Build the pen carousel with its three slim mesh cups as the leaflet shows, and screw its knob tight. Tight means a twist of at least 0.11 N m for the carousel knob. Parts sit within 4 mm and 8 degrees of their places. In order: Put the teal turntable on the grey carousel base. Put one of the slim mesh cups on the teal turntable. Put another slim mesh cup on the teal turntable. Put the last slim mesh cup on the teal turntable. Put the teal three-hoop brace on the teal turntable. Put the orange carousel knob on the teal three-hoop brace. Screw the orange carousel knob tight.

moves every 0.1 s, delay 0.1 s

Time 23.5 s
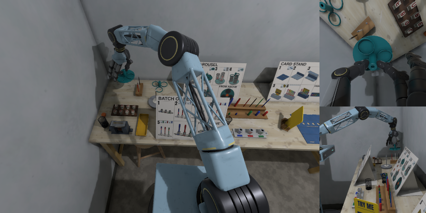C554 R436670457491599510431501428017t500479675i530597675m500519677r470597675e518574368

R548481479
R551491478
R551500478
R549507478
R546511479
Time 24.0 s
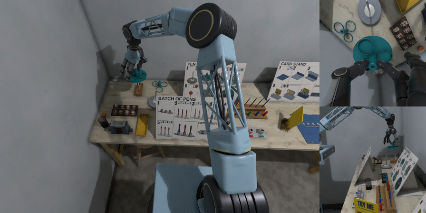C554 R461662447491599510431501428017t500479675i530594676m500519677r470594676e540552360

R537512482
R527510487
R516506492
R508503496
hold
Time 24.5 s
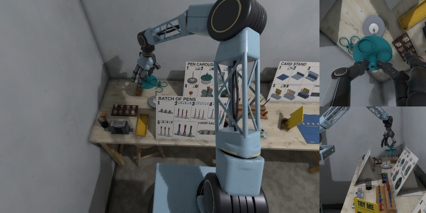C554 R478668438491599509431500428017t500479675i530594676m500519677r470594676e552545355

hold
hold
R508500492
R516500484
R523500477
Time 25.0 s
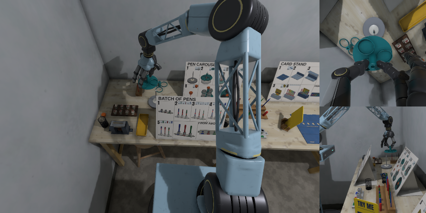C554 R481668436491599508431500428017t500479675i530594676m500519677r470594676e554542353

R526500475
R524504476
R520507480
R511507488
R505506495
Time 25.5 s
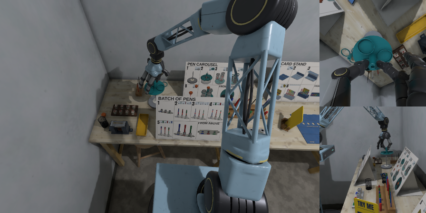C554 R491670426491599509431500428017t500479675i530594676m500519677r470594676e559536347

hold
hold
hold
hold
R500501499e503503502
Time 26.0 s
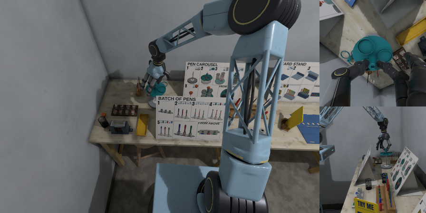C554 R492671424491599509431500428017t500479675i530594676m500519677r470594676e560536346

R500503498e503503503
R501505499499501500500e501502503
R500505499
R500505500500500500500
R500504500
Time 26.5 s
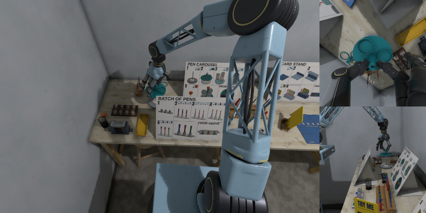C554 R492674424491599508430499428017t500479675i530594676m500519677r470594676e560538348

R500504500
R500505499
R500505499
R500505500
R500504500
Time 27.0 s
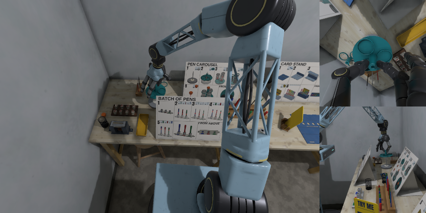C554 R492676424491599508431500428016t500479675i530594676m500519677r470594676e560539349

hold
hold
hold
R500508500
R501517500
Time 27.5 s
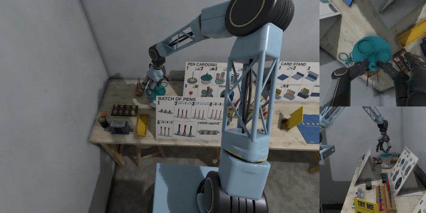C554 R492677424491599508431500428017t500479675i530594676m500519677r470594676e560539349

R501526500
R501530501
R500532500
R499533499
R500532499
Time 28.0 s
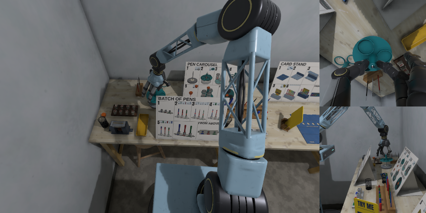C554 R492690424491599508431500428017t500479675i530594676m500519677r470594676e558545355

R500529499
R500522499
R500515499
R501507499
hold
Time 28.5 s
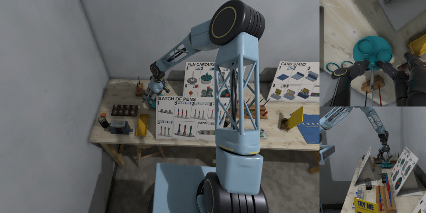C554 R492704424491599508431500428016t500479675i530594676m500519677r470594676e555552361

R500501499
hold
Rt500509497m500486495
Rt500503499m500495498
R500500499t500499500m500501500
hold
Rm500501500
Rt500499500m500501500
R500500500t500497500i500504498m500503500r500504498
Rt500492500i500512494m500507500r500512494
Rt500490500i500516491m500509500r500516491
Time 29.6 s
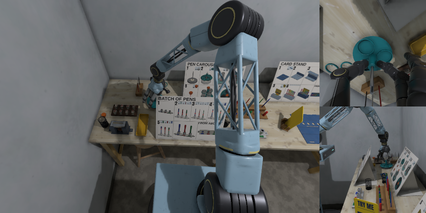C554 R493704424491599508431500428023t500475675i530596675m500522677r470596675e555552361

Rt500493500i500520488r500520488
hold
R500496500t500498500i500510493m500503500r500510493
R500485500t500495500i500508494m500505500r500508494
R500471500t500492500i500507495m500508500r500507495
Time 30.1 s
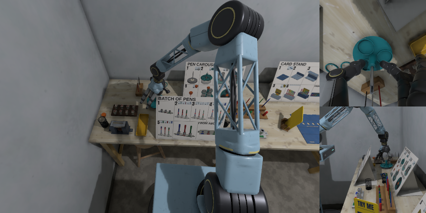C554 R492704424491599508431500428040t500467676i530618662m500530677r470618662e555552360

R500457499t500490500m500510500
R497448498500498500500
R491447494500495500500
R482452490499493500500
R471465483499492500500
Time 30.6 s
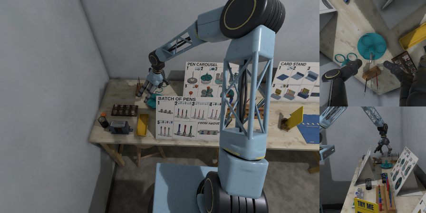C554 R491682423491599509433500426060t500457676i530625657m500541677r470625657e559541351

R461479478499491500500
R454493474500490500500
R451502472500489500500
R450508471500489500500
R451510471499489500500
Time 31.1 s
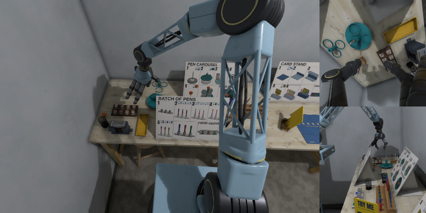C554 R468673410490599506448500414061t500457676i530624657m500541677r470624657e548537348

R451511470500488500500
R452510469500488500500
R451509469500488500500
R450508471500488501500
R450508472500489501500
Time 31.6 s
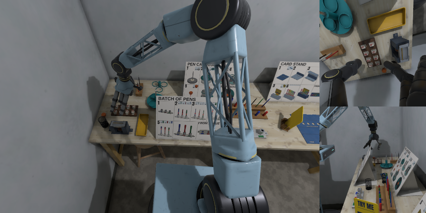C554 R445678396489599504466500406061t500457676i530624657m500541677r470624657e536541350

R450509472500489500500
R449510472500489500500
R449511472500490501500
R452511473500491501500
R458513475500493501500e470519503
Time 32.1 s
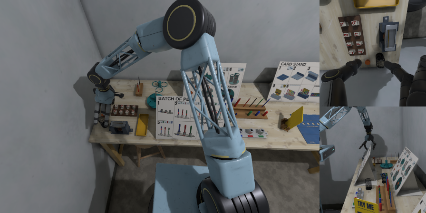C554 R416683379489599501487500401061t500457676i530624657m500541677r470624657e514550352

R469517482500495501500
R482518490
R493513496500499500500
R498507499
hold
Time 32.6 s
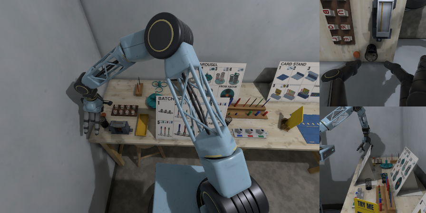C554 R404691372489599500493499400061t500457676i530624657m500541677r470624657e506557353

hold
hold
hold
R499510502501500501500
R498521503
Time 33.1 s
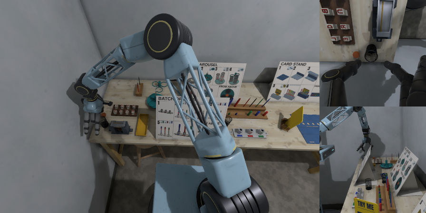C554 R404692373488599501493500400061t500457676i530624657m500541677r470624657e506558354

R499529502
R499529501t500501500m500499500
R501520500t500505500m500496500
R501510501t500508500m500492500
R501503500t500511500m500490500
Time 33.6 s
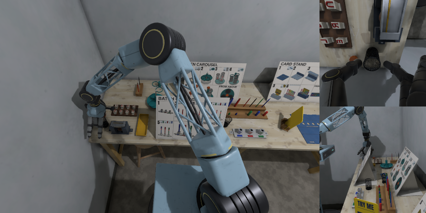C554 R404704374488599501493500400057t500459676i530624657m500539677r470624657e502564356

Rt500501500m500499500
Rt500504499i500498501m500494499r500498501
Rt500506499i500494505m500490498r500494505
Rt500508499i500493506m500488498r500493506
R500500500t500508499i500492506r500492506
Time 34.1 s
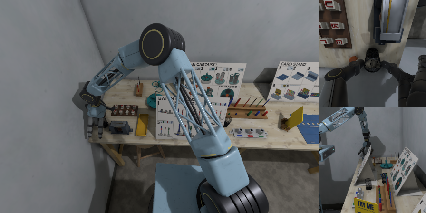C554 R404705374488599501493500400044t500465675i530621660m500532677r470621660e502564356

R500498500t500508498i500492506m500490498r500492506
R501489500t500508498i500492506m500489498r500492506
R502477501i500492505r500492505
R504465504500501500500i500492505r500492505
R507460509500503500500i500492505r500492505
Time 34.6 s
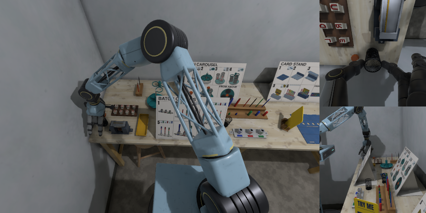C554 R404698374488599501493500400043t500466676i530608669m500532678r470608669e503562355

R514467518500505500500i500492505r500492505
R521477529500506500500
R528488538499508500500
R532495542499509500500
R534500543500510500500
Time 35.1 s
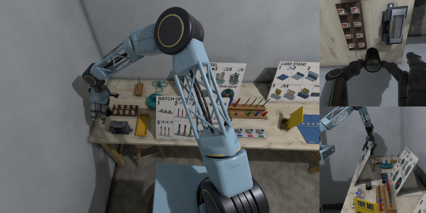C554 R416685390487599502480500402043t500466676i530599675m500532678r470599675e516554355

R534502542500511500500
R535502541500511500500
R537501541500511500500
R540501538501511499500
R543503534501511499500
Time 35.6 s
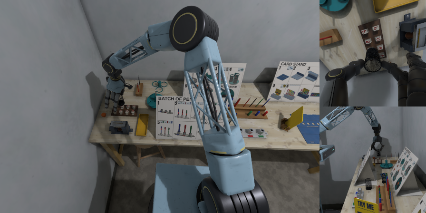C554 R432686410488599504463500407043t500466676i530599675m500532678r470599675e525555359

R545503530501511500500e526499504
R548503527500512500500
R550502523500511500500
R551501519500510500500
R553501516500510500500
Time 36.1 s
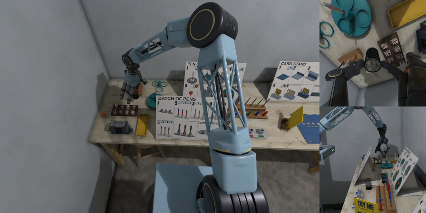C554 R457687424490599507445500416043t500466676i530599675m500532678r470599675e538553361

R554501516500510500500
R552503515500509499500
R548506514500508499500
R538510511500505500500
R527513507500503500500
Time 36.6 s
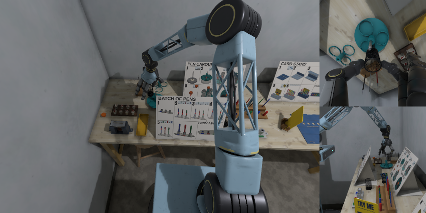C554 R483689432491599509432500426043t500466676i530599675m500532678r470599675e552550359

R514512504
R504508502
hold
hold
hold
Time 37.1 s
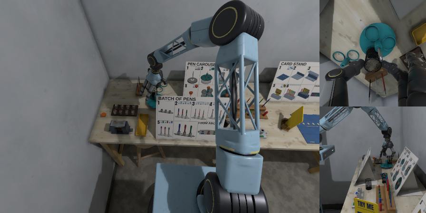C554 R489694434491599509431500427043t500466676i530599675m500532678r470599675e555552361

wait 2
R500502501500501500500
R500503501
R500505501
R500505501
R500505500
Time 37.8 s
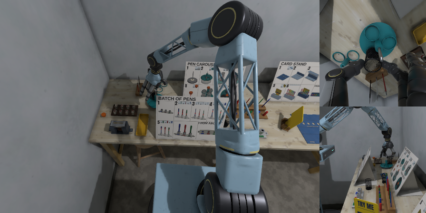C554 R488695434491599509430500428043t500466676i530599675m500532678r470599675e555553361

R500505500
R501504500
R501504500
R500503500
hold
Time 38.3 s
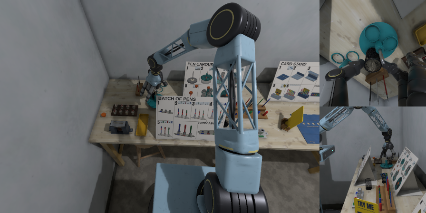C554 R489697434491599509431500428043t500466676i530599675m500532678r470599675e554554362

hold
R500500500
Rt500506499m500491498
Rt500502500m500497500
R500501500t500499500m500501500
hold
Rt500499500m500501500
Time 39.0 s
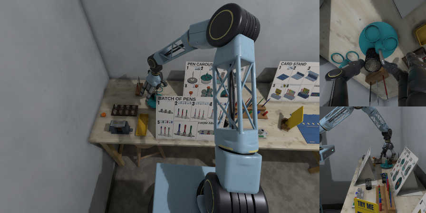C554 R489698434491599509431500428046t500464676i530599675m500534678r470599675e554555362

Rt500499500m500501500
Rt500497500m500503500
Rt500494500i500508495m500505500r500508495
Ri500514491r500514491
Ri500519487m500503500r500519487
R500496500i500515489r500515489
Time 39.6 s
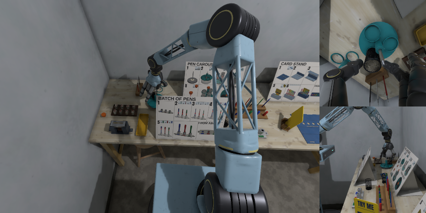C554 R488698434491599509431500428055t500460676i530606671m500538678r470606671e554555362

R500485500t500497500i500512491m500503500r500512491
R501472500499500500500i500507494r500507494
R502459499499501499500
R506453499499503499500i500501499r500501499
R515457496498504498500i500505496r500505496
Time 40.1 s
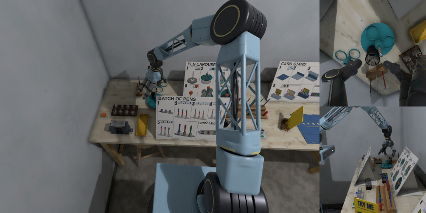C554 R489688434492599508430500428061t500457676i530621660m500541678r470621660e556549358

R528467493496506497500i500505496r500505496
R540481490495507496500
R548493488495508496500
R554503487495509496500
R555507487494510496500
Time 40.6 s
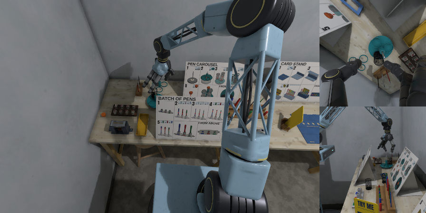C554 R505673430497600504423500436061t500456676i530624658m500541678r470624658e563539349

R554508486493510496500
R554507486493510496500
R555507486494510496500
R556507488493510496500
R555507488493510496500e521504499
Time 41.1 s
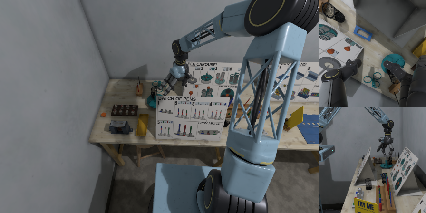C554 R533677423503600493413500451061t500456676i530623658m500541678r470623658e572537346

R555508489493510496500
R555508489493510497500
R554508490493510497500
R553508490494509498500
R552509488494508498500
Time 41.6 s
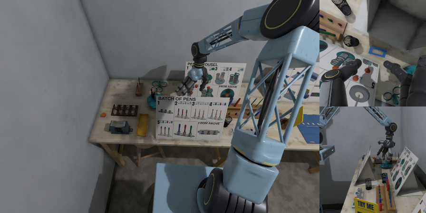C554 R563681417506598480405500468061t500456676i530623658m500541678r470623658e583539345

R552510487495507498500
R547512489495506498500
R534516493497505499500
R520518496498503499500
R508514498
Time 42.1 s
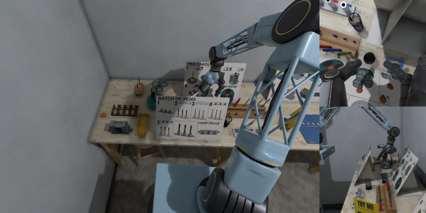C554 R587687412505596471402499480061t500456676i530623658m500541678r470623658e593544345

R501508499
hold
hold
hold
R500511500
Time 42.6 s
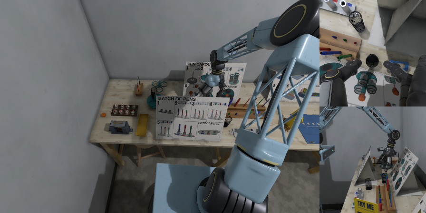C554 R589691411506595470402500481061t500456676i530623658m500541678r470623658e594546347

R500522500
R500530500500499500500
R499528500t500502500m500498500
R499520500t500505500m500495500
R500510500t500508500m500492500
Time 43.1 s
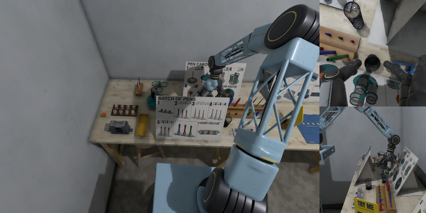C554 R589703411506595470402500480060t500457676i530623658m500540678r470623658e595553352

R501503500t500511500m500489500
R501501500t500502500i500501499m500497500r500501499
R500501500t500505499i500499501m500492498r500499501
Rt500507498i500494505m500488497r500494505
Rt500508498i500491507r500491507
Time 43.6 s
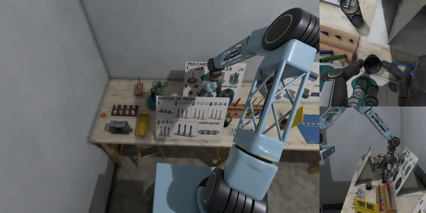C554 R589705411506595470402500480044t500464676i530622659m500532678r470622659e595554353

Rt500508498i500491507r500491507
R500498500i500492506r500492506
R498489500500502500500i500492505r500492505
R495479501500505500500i500492505r500492505
R484472503500513500500i500493504r500493504
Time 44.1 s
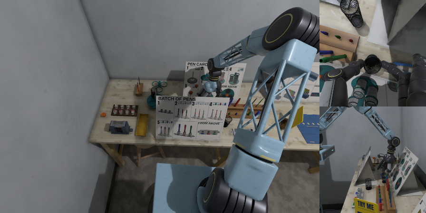C554 R588703411506595470402500481043t500465675i530610668m500531678r470610668e595553352

R472471504500521500500i500493504r500493504
R462472506500528500500
R458474507500531501500i500494503r500494503
R457476507500532501500
R458478506499533501500
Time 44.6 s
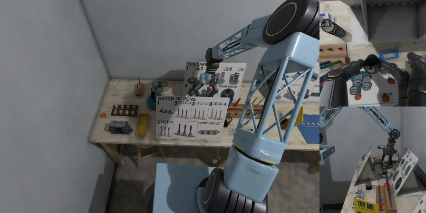C554 R573689413495596471402500520043t500465675i530601674m500531678r470601674e588545348

R459480506499534501500i500497501r500497501
R460484506500533501500
R459488505500533501500i500497501r500497501
R459491504500533501500
R459495505500533500500
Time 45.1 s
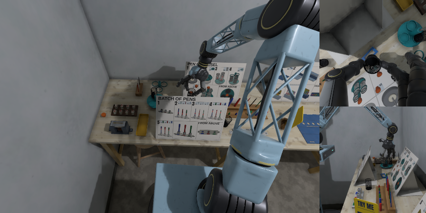C554 R551679416479595479431500573043t500465675i530596676m500531678r470596676e579537344

R458500505500533500500
R457504505501533501500
R457507504501532501500
R456511504501532500500
R454515505501532500500
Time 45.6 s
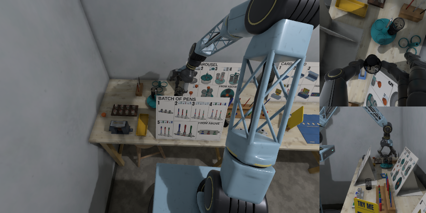C554 R529680419471595495485501599043t500465675i530595676m500531678r470595676e567533342

R452519507501531500500
R454521507501528500500
R464523506501521500500
R477522503501513500500
R491516501
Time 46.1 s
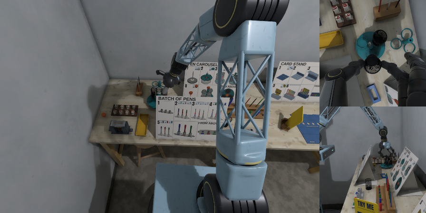C554 R506690423472596510536500593043t500465675i530595676m500531678r470595676e548534345

R497509500
hold
hold
hold
R500501499
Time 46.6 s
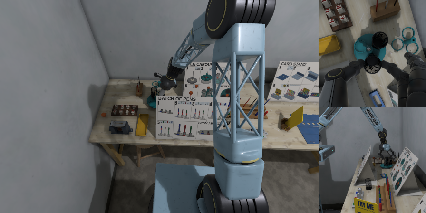C554 R503694423473595512540500592043t500465675i530595676m500531678r470595676e545537347

R500503498500501501500
R500504498
R501505498
R501505499
R501505500
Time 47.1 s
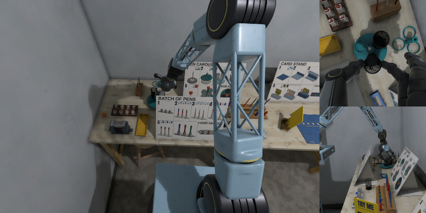C554 R503696422472595512541500591043t500465675i530595676m500531678r470595676e546538348

R501505500
R500505500
R500504500
hold
hold
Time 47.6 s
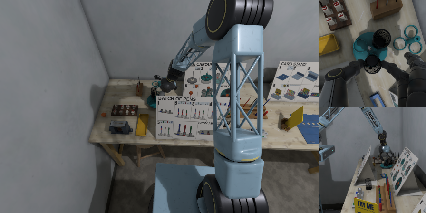C554 R503698422472595512541500591044t500465675i530595676m500532678r470595676e547539350

Rt500505499m500493498
R500501500t500501500m500498500
Rt500499500m500501500
hold
Rt500499500m500501500
Rt500499500m500501500
Rt500496500m500504500
Rt500493500i500512494m500506500r500512494
Rt500495500i500520489r500520489
